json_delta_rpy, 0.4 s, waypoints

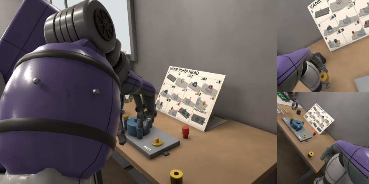R 332 -300 322, 0 0 -100, 91 42 0, 52, tips 15 13 124, 23 80 125, 6 81 125, -10 40 66. L 655 429 110, 0 0 -100, -94 -35 0, 20, tips 15 -26 124, 24 -60 126, 6 -61 125, -10 -41 58. Base. Camera 174 -637 517, 44 85 -30, 87 -48 -7

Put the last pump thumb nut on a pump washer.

{"right": {"position": {"x": -0.2, "y": -0.2, "z": -0.5}, "grip": 0.55, "thumb": {"thumb_x": 0.3, "thumb_y": -0.8, "thumb_z": 0.0}, "index": {"index_x": 0.0, "index_y": 0.1, "index_z": 0.0}, "ring": {"ring_x": 0.0, "ring_y": 0.4, "ring_z": -0.5}}, "left": {"position": {"x": -29.3, "y": -86.2, "z": 34.9}, "rotation": {"roll": -0.2, "pitch": 0.1, "yaw": -11.0}, "grip": 0.05, "thumb": {"thumb_x": 2.3, "thumb_y": -17.4, "thumb_z": -4.6}, "index": {"index_x": -1.8, "index_y": 9.2, "index_z": -3.2}, "middle": {"middle_x": 0.1, "middle_y": 7.1, "middle_z": -2.8}, "ring": {"ring_x": 0.0, "ring_y": -0.8, "ring_z": -1.1}}, "base": {"forward": -0.1, "left": 0.1, "turn_left": 0.0}}
